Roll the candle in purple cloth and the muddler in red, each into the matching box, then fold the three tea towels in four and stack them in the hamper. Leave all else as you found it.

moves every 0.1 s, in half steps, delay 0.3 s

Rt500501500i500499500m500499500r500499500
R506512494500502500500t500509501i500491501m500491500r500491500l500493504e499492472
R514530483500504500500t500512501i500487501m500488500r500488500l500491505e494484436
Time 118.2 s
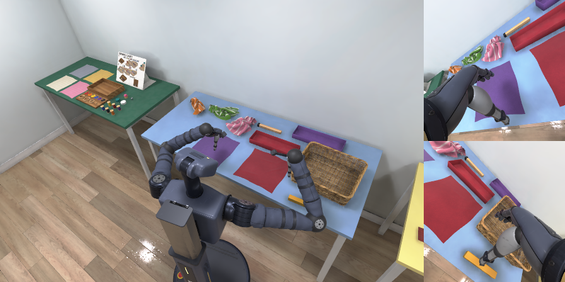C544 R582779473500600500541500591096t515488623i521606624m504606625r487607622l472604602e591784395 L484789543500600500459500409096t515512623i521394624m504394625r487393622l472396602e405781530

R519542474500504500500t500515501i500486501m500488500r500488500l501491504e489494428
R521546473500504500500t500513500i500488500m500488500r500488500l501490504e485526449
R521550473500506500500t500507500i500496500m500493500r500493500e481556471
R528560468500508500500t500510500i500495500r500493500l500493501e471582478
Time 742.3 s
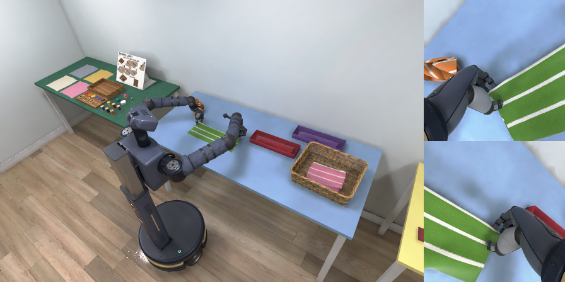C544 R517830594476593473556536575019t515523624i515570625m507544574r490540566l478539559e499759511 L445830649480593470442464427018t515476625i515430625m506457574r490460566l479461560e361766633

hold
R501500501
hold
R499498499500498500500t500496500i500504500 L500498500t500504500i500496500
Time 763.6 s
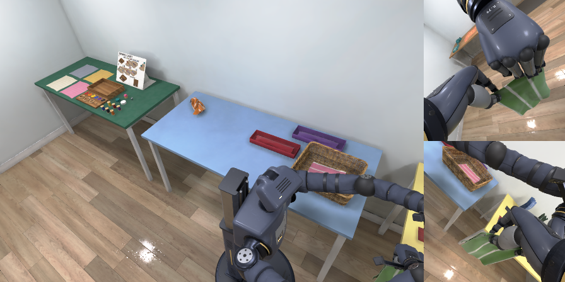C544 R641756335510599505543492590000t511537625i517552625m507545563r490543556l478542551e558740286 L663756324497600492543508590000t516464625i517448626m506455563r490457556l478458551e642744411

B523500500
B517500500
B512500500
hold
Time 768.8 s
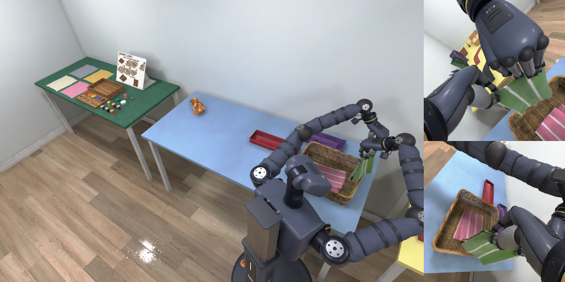C544 R665756462501599511440492580000t512537625i517552626m507545563r490543556l478542551e672740368 L685756477506600494440508580000t515464625i517448626m506455563r490457556l478458551e600744500

hold
hold
hold
hold
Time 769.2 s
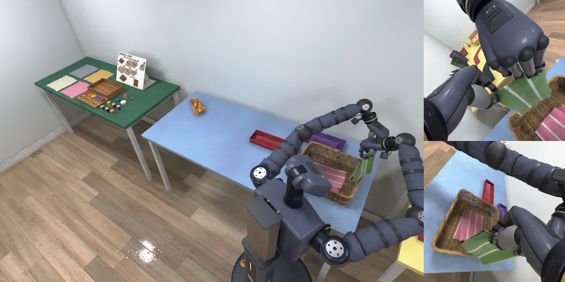C544 R664756462501599511440492580000t512537625i517552626m507545563r490543556l478542551e672740368 L685756477506600494440508580000t515464625i517448626m506455563r490457556l478458551e600744500

hold
hold
hold
R517500491500498500500 L514500494500498500500
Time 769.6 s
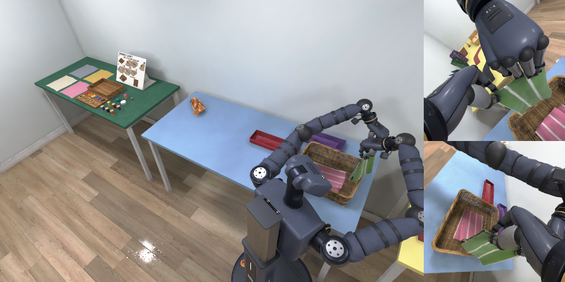C544 R665756462501599511440492580000t512537625i517552626m507545563r490543556l478542551e672740368 L685756477506600494440508580000t515464625i517448626m506455563r490457556l478458551e600744500

R532500484500496500500 L529500487500494500500
R542502477500494500500 L538502481500494500500
R545502476500492500500 L538502481500494500500
R542500479500492500500 L535500484500492500500
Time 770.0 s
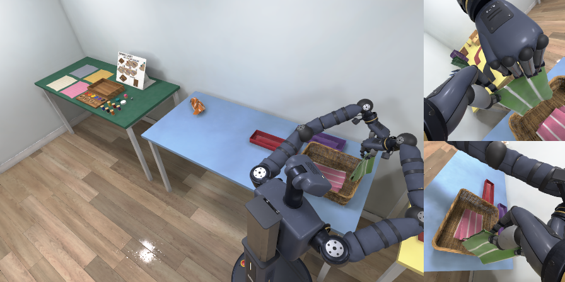C544 R667756461501599511439492579000t512537625i517552626m507545563r490543556l478542551e672741368 L686756477506600493439509579000t515464625i517448626m506455563r490457556l478458551e600744499

R538502481500492500500 L532500487500492500500
R534504482500492500500 L529502490501492499500
R531504482500492500500 L525504488501492499500
R521504487499492499500 L518504493500490500500
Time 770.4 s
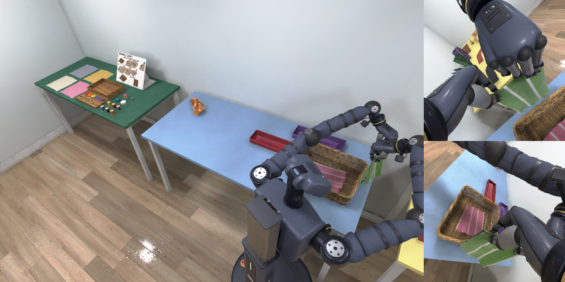C544 R676756456500599511435491576000t513537625i517552626m507545563r490543556l478542551e672743367 L694757473505600493435509576000t515464625i517448626m506455563r490457556l478458551e606742489

R510508493499490499500 L511508497500490500500
R503520497497490497500e500502503 L501520501500490500500
R499536499496490496500 L497534503500490500500
R497550497494490494500 L493550504499488499500
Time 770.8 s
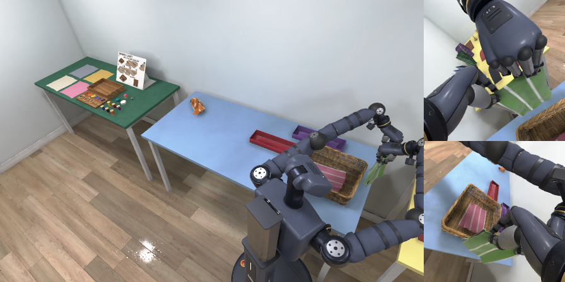C544 R682758453499599511431491571000t513537625i517552626m507545563r490543556l478542551e673744368 L699758471506600494430508571000t515464625i517448626m506455563r490457556l478458551e610740480

R499560496494488494500 L492560503499488499500
R499558496497488494500 L489560503500488500500e470532557
R497552497497488494500 L487552504500490500500
R493536502496492496500 L482536507500494500500
